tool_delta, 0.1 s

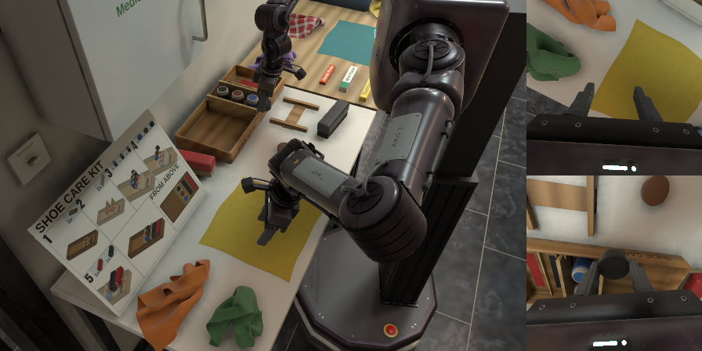R 2 905 1121, -17 99 3, -20 0 -98, 43. L 0 887 633, -34 94 0, 2 0 100, 59. Base. Camera 1781, 0 74 67, 100 0 0

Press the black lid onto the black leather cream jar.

R464477506501499507490 L500500500 B500500500
